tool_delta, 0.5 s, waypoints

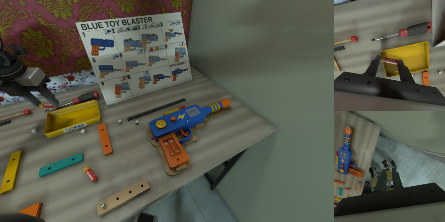R 322 93 138, 0 100 0, 89 0 -46, 15. L -400 296 336, -2 99 16, 100 2 4, 48. Base. Head 12 45. Camera 379, 0 71 71, 100 0 0

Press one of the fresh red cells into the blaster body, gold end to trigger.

R500500499500500500500 L425685482492491567495 B500500500
